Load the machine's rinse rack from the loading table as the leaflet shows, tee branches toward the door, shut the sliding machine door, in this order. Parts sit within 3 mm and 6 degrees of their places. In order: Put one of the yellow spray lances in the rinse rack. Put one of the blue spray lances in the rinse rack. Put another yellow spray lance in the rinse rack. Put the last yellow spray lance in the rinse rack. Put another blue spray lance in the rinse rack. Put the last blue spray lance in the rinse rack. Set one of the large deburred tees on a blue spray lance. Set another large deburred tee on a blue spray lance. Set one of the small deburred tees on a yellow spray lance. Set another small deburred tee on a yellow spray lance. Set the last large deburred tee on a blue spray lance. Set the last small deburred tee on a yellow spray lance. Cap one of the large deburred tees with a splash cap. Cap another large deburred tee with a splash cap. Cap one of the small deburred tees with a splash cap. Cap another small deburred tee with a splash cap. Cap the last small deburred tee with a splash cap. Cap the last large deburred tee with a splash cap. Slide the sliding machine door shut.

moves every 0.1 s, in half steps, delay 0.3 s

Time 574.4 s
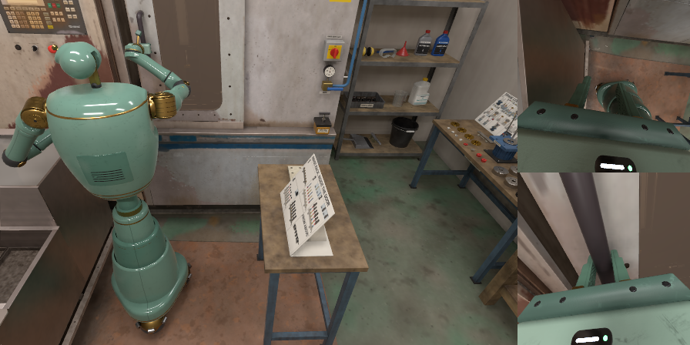C537 R343627707498508600600499502027e401664640 L279738611502594533600501491046e229709542

R458504487
R460504488
R460504488
R460504488
hold
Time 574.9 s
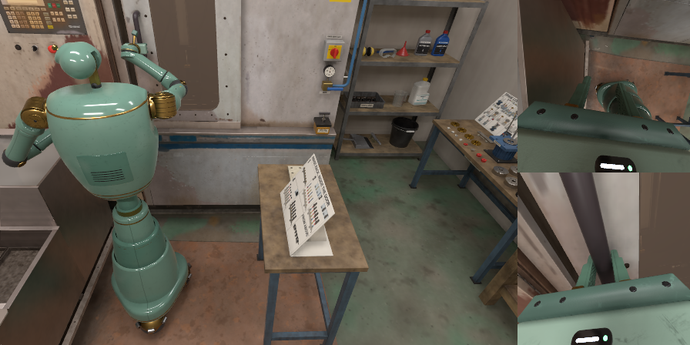C537 R339627707498508600600499502027e397663640 L279738611502594533600501491046e229709542

hold
hold
hold
R471504487
R466504488
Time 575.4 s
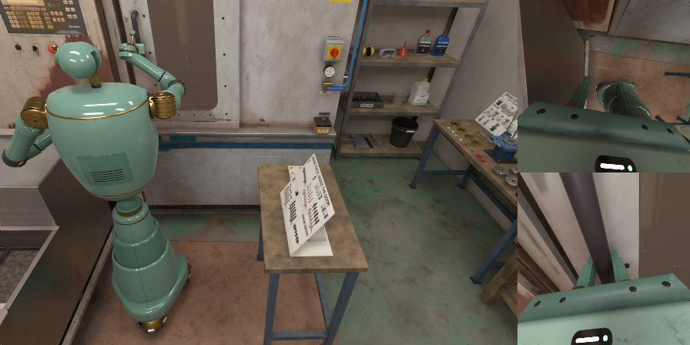C537 R337627707498508600600499502027e395663640 L278738611502594533600501491046e229709542

R462504487
R458504487
R456504486
R456504486
R458506487
R460506488
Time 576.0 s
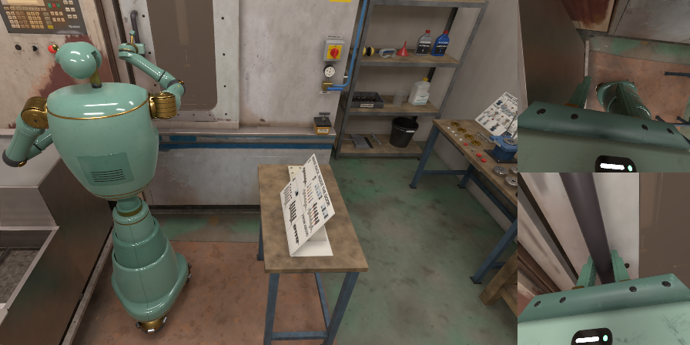C537 R336627707498508600600499502027e394663640 L279738611502594533600501491046e229709542

R460506486
R462506487
R460506486
R460506486
R458506487
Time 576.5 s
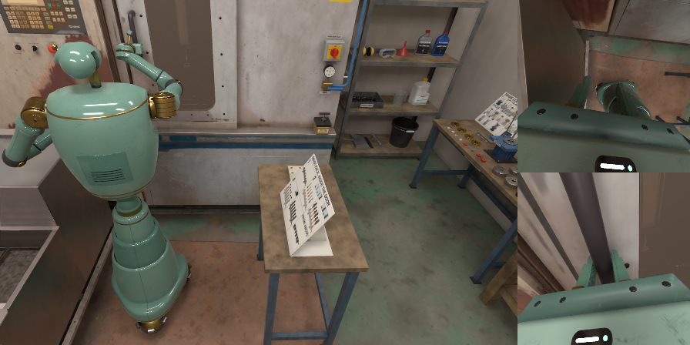C537 R332627706498508600600499502027e392663640 L279738611502594533600501491046e229709541

R458506487
R458506487
R460506486
R460506486
R462506487
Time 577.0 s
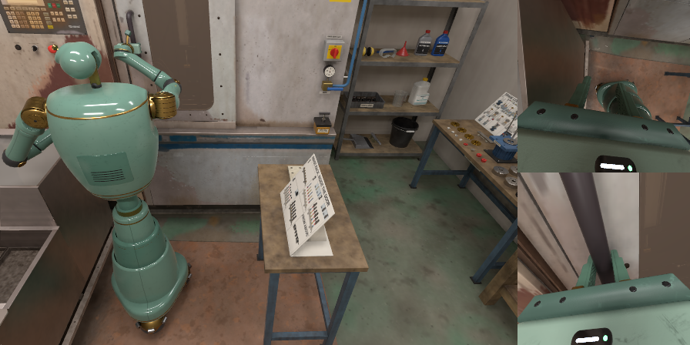C537 R330627706498508600600499502027e390662640 L279738611502594533600501491046e229709542

R462506487
R460506486
R458506487
R458506487
R458506487
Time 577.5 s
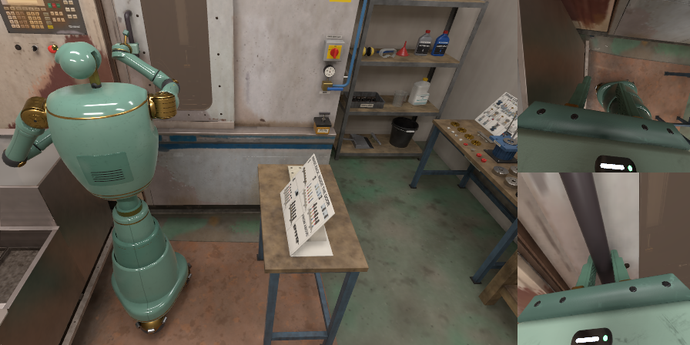C537 R328627706498508600600499502027e388662639 L279738611502594533600501491046e229709542

R460506488
R460504488
R462504488
R462504488
R462504487
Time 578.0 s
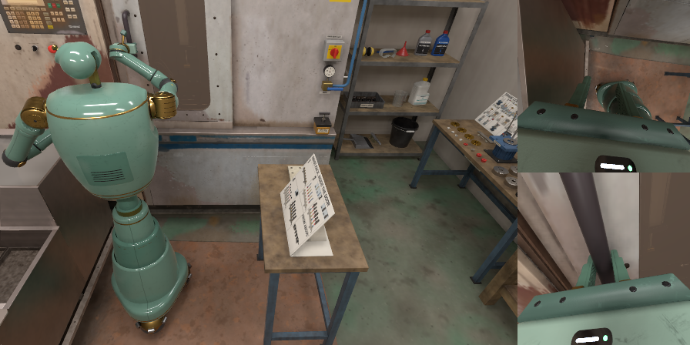C537 R325627706498508600600499502027e385661639 L279738611502594533600501491046e229709542

R462504487
R462504487
R462504487
R460504486
R460504488
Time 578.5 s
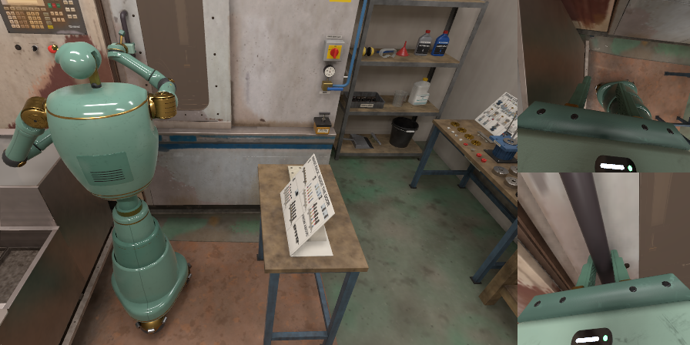C537 R323627706498508600600499502027e383661639 L279738611502594533600501491046e229709542

R456506486e485490499
R452506487
R449506488
R484502496501500498500 L488506498 B500500500
hold
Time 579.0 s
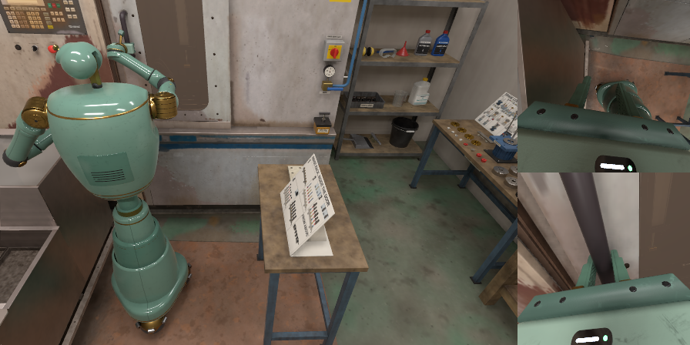C537 R322627706498508600600499502027e382660639 L279738611502594533600501491046e229709542

L490506499
hold
hold
hold
R492502499500500500500 B500500500
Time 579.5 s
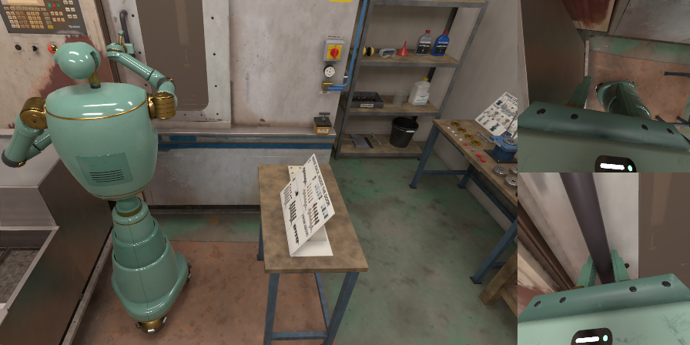C537 R322627706499508600600499501027e383660639 L278738610503594533600501491046e229709542

hold
hold
hold
R490502499500500500540 L498506499500500500540
R490502499500500500540 L498506499500500500540
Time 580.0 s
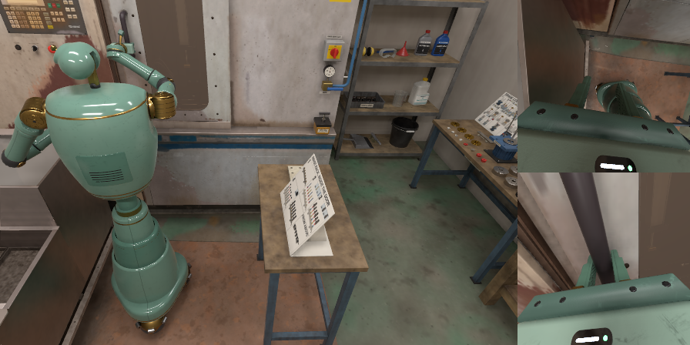C537 R322627706499508600600499501027e383661639 L278738610503594533600500491046e229709542

R494504500501500498540 L498506499500500500540
R501506498500500500540 L500506500500500500534
R504506499500500500534
hold
hold
hold
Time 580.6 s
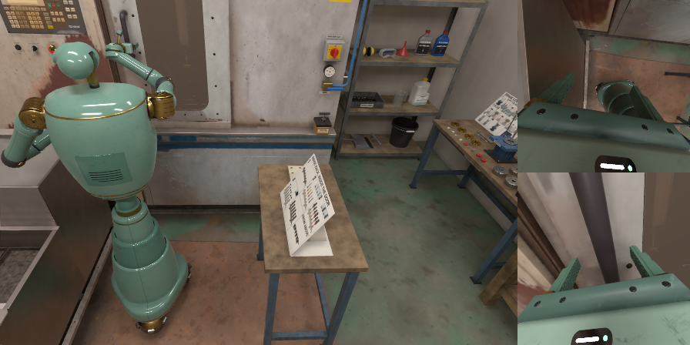C537 R321627706499508600600499501105e382660639 L277738610503594533600500491110e229709542

R501504498
hold
L503504499
hold
hold
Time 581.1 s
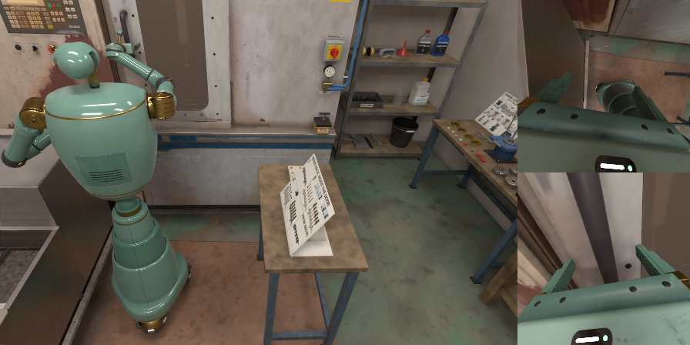C537 R321627706499508600600499501110e383660639 L278738611503594533600500491110e229709542

hold
R497504490
R493504478500498500500
R494504462
R500504447
